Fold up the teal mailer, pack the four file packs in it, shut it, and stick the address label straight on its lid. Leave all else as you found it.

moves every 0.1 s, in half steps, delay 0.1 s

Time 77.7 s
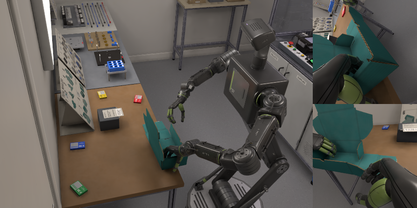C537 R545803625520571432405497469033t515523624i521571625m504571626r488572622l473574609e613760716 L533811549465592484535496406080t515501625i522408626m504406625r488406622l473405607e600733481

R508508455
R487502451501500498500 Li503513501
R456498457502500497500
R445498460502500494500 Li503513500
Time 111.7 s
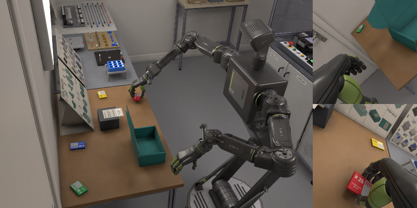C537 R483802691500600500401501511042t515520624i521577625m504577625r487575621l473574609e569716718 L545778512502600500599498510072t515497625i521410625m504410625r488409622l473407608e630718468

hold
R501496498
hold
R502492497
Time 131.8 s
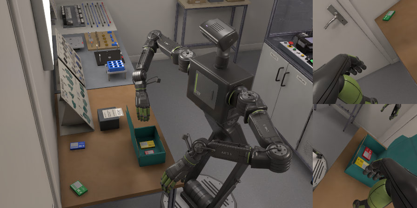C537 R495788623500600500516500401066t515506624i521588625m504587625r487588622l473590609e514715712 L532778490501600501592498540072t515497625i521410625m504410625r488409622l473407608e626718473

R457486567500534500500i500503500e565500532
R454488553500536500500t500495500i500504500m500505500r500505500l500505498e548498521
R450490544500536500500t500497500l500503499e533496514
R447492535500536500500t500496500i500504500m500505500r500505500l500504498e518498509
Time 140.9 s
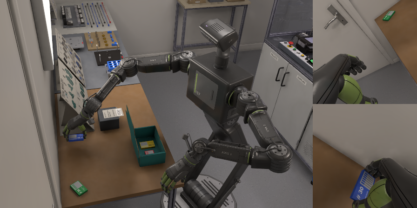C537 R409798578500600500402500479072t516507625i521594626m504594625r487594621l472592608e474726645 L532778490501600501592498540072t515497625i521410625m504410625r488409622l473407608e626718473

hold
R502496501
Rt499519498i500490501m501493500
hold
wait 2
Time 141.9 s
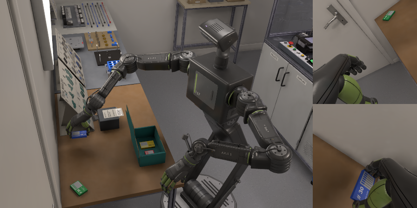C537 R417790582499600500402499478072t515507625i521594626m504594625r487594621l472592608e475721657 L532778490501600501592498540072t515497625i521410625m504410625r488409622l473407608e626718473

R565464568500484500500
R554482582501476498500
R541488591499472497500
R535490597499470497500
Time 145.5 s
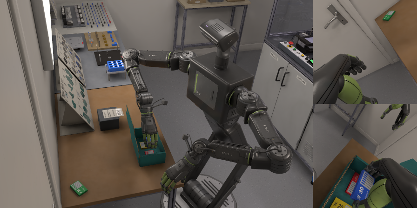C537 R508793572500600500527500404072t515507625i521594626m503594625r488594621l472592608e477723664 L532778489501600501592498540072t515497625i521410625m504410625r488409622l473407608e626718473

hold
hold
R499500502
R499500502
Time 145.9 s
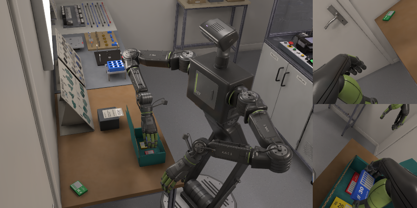C537 R508793572500600499527500404072t515507625i521594626m503594625r488594621l472592608e477723664 L532778490501600501592498540072t515497625i521410625m504410625r488409622l473407608e626718473

R499500502
hold
hold
R499540490
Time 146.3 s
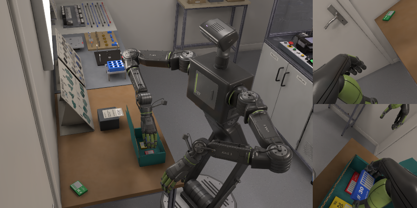C537 R507793572500600499527500404072t515507625i521594626m503594625r488594621l472592608e477723664 L532778490501600501592498540072t515497625i521410625m504410625r488409622l473407608e626718473

R496578481t499519499
R498572489
R500548500
R502526504
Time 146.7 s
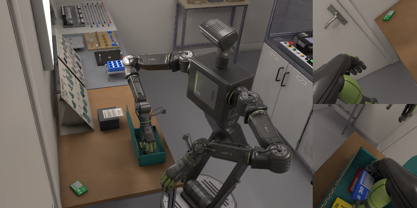C537 R507807569500600500527500404072t515507625i521594626m503594625r488594621l472592608e477731659 L532778489501600501592498540072t515497625i521410625m504410625r488409622l473407608e626718473

R501512503t500514500i500492501m500495500r500498500
R501504503t500505500i500497500m500498500r500499500
Rt500499500i500501500m500501500r500501500l500501500
R501500503t500497500i500504500m500503500r500503500l500503499
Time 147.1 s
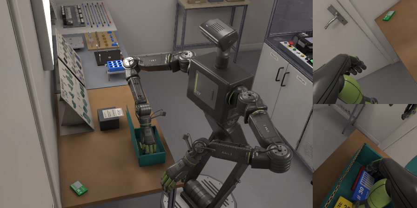C537 R507809569500600499527500404074t515505625i521594626m503595625r488594621l472592608e477732659 L532778490501600501592498540072t515497625i521410625m504410625r488409622l473407608e626718473

Rt500496500i500501501m500505500r500505500l500504498
Ri500503500
Ri500499500
Rm500502500
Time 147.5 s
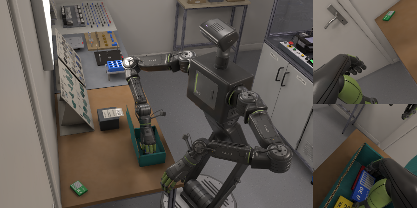C537 R507809570500600499527500404081t515502625i521598626m503599625r488599621l473593608e477732659 L532778490501600501592498540072t515497625i521410625m504410625r488409622l473407608e626718473

R502496501i500498500m500502500r500501500l499504498
R501478503m500502500
R502454504i500499500m500502500e495470504
R507428507t500496500i500501500m500499500l499507497
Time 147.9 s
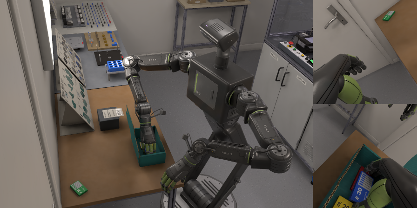C537 R507804570500600499527499404082t515501625i521595626m503601625r488600621l473594608e477729660 L532778490501600501592498540072t515497625i521410625m504410625r488409622l473407608e626718473

R511414516i500501499m500497500r500498500l499505498
R504430545t500496500
R494456575t500499499i500500499m501496500r500497501l500499500
R486478596t500505500i500500501m501499500
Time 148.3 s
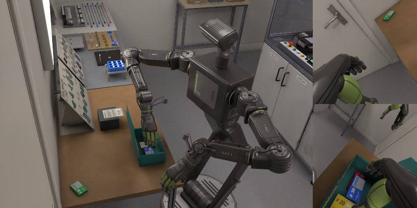C537 R507790579499600499527500404085t515497625i521596625m504598625r488598621l472598606e480721672 L532778489501600501592498540072t515497625i521410625m504410625r488409622l473407608e626718473

R483490603501500498500t500502500i500499500m500497500r500498500l500498501
R482494605t500505501i500495500
R482494602t500500499i500498499m500497500r500498500l500498501
R482494598502502501500t500503500i500501500m500499500
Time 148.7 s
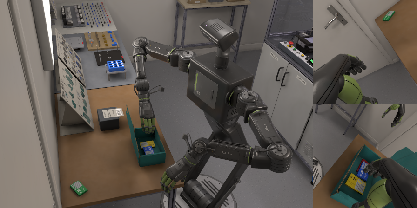C537 R503788602500600499526499404077t515502625i521592626m504595625r488595621l472596607e494717696 L532778490501600501592498540072t515497625i521410625m504410625r488409622l473407608e626718473

R483492593502508501500t500510500i500499501m500497500r500497500l500498501 L507498497500498500500
R477486590501518498500t500503500i500497500m500499500 L539500484500488500500
R471482589501528498500t500507500i500493500m500497500r500497500l500498501e602494563 L574502470500476500500
R471480574500532500500t500495499i500499499e591498547 L592502464499470502500
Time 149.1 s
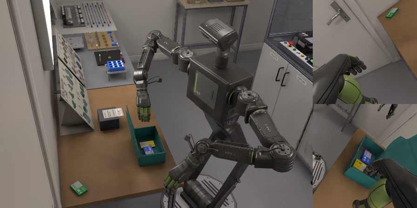C537 R497786622500600499513499401069t515507625i521590626m504593625r488592621l472594607e516715713 L540779486501600501587498549072t515497625i521410625m504410625r488409622l473407608e634718475

R475482560502534501500t500497500m500499500r500498500l500498501e576502533 L594504465499470502500
R472484551503536499500i500501500m500498500 L590506463500470500500
R469486544501536498500i500499500r500499500 L589508465501470498500
R463486535500536500500 L590506468498470499500
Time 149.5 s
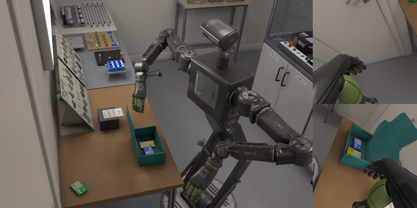C537 R491782634500600499486499401071t515504625i521590625m504590625r488591621l472592608e531715719 L561780478500600501574499568072t515497625i521410625m504410625r488409622l473407608e653716483

R461486527502536501500r500499500l500499500 L591506470498472499500
R458488518502536501500t500505500i500498500m500499500 L594504468500470500500
R454490508500536500500t500499500i500499500m500499500 L594504465500470500500e569486559
R452492500500536500500t500505500i500496500m500498500e485506493 L592508464500470500500
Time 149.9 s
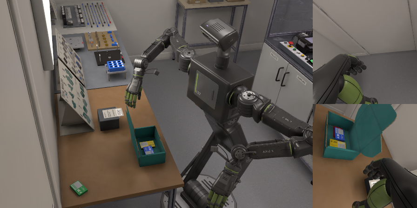C537 R482780638500600500459500409067t515506625i521588625m504589625r488590621l473591608e533714720 L582781471500600500556500583072t515497625i521410625m504410625r488409622l473407608e670712495

R452492497500536500500t500499500i500499500m500499500r500499500 L584510466500474500500
R451492499500536500500i500501500l500498501 L552506479498484499500
R455490500500534500500i500502500 L516502494
R472494499500520500500
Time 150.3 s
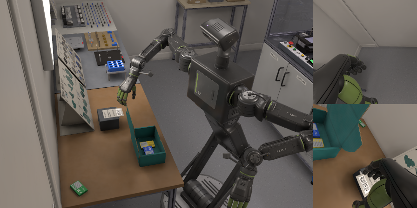C537 R472778638500600499436500423067t515506625i521588625m504588625r488589621l473590609e528715718 L594783467500600499545501589072t515497625i521410625m504410625r488409622l473407608e676710503

R490498501502506501500l500501500
L498498499
hold
hold
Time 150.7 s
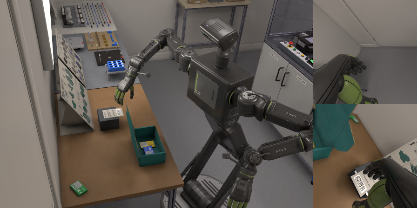C537 R470778638500600500434500425068t515506625i521588625m504588625r488589621l473590609e527715718 L593783467500600499546501589072t515497625i521410625m504410625r488409622l473407608e676710503

hold
R499500497 L498498499
R502500497
R501500498
hold
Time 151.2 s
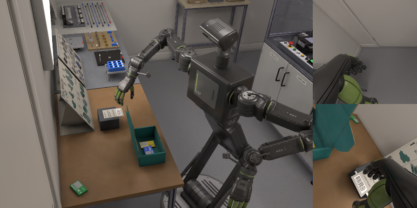C537 R471778638500600500434500425068t515506625i521588625m504588625r488589621l473590609e527715718 L593782467500600499546501589072t515497625i521410625m504410625r488409622l473407608e676710503

hold
hold
B500500497
B500500489
B500500478
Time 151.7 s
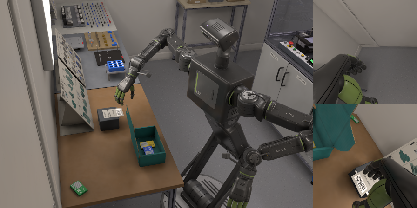C537 R471778639500600500433500425068t515506625i521588625m504588625r488589621l473590609e529715719 L591782467500600499547501588072t515497625i521410625m504410625r488409622l473407608e675710502

B500500466
B500500456
B500500446
B500500438
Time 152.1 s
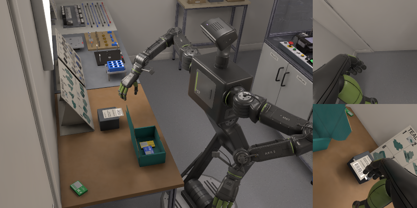C537 R477778655500600500424500435068t515506625i521588625m504588625r488589621l473590609e545715726 L574782468500600499558501581072t515497625i521410625m504410625r488409622l473407608e661710492

B500500432
B500500428
B500500424
B500500424
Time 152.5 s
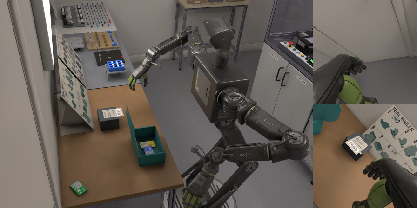C537 R491778679500600500412500453068t515506625i521588625m504588625r488589621l473590609e573715733 L544782475500600499575501567072t515497625i521410625m504410625r488409622l473407608e635710479

B500500425
B500500428
B500500431
B500500439
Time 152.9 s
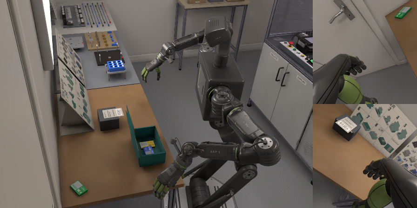C537 R511778699500600500403500474068t515506625i521588625m504588625r488589621l473590609e603715734 L517782489500600500588501548072t515497625i521410625m504410625r488409622l473407608e606710473

B500500447
B500500456
B500500466
B500500478
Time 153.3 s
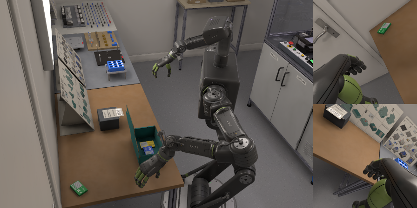C537 R525778710500600500401500487068t515506625i521588625m504588625r488589621l473590609e621715732 L502782501500600500593500536072t515497625i521410625m504410625r488409622l473407608e588710472

B500500489
hold
hold
L454502490500494500500
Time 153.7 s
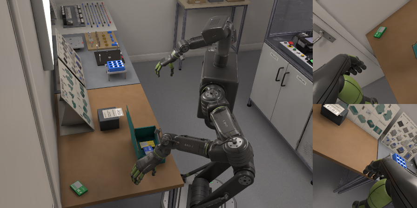C537 R527778711500600500401500489068t515506625i521588625m504588625r488589621l473590609e623715731 L500782502500600500594501534072t515497625i521410625m504410625r488409622l473407608e585710472

L410504477500488500500
L393506478501484498500
L395504482500484500500
L397504483499484502500
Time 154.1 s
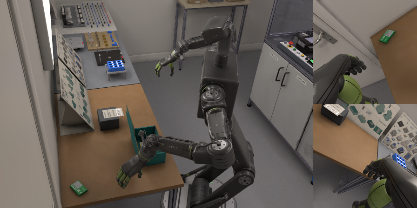C537 R527778711500600500401500489068t515506625i521588625m504588625r488589621l473590609e623715731 L479784498500600500590500544072t515497625i521410625m504410625r488409622l473407608e565714471

L400506481500484500500
L403510492500486500500
L404512505499486502500
L404516516499484502500e403514540
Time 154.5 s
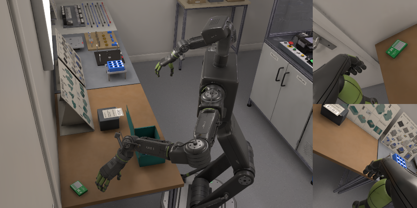C537 R527778711500600500401500489068t515506625i521588625m504588625r488589621l473590609e623715731 L457786496501600501584499554072t515497625i521410625m504410625r488409622l473407608e544718476

L404520526499484502500e401516550
L406520535499484502500e405516558
L408522539499484502500e409520567
L406522539499486502500e410524580
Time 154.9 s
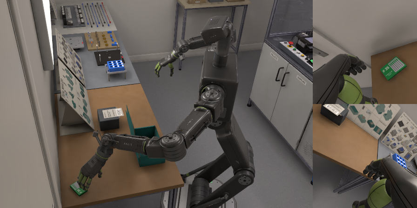C537 R526778711500600500401500489068t515506625i521588625m504588625r488589621l473590609e623715731 L435791503501600501577499564072t515497625i521410625m504410625r488409622l473407608e523721489

L410522537499486502500e418524587
L445512522
L484502506
hold
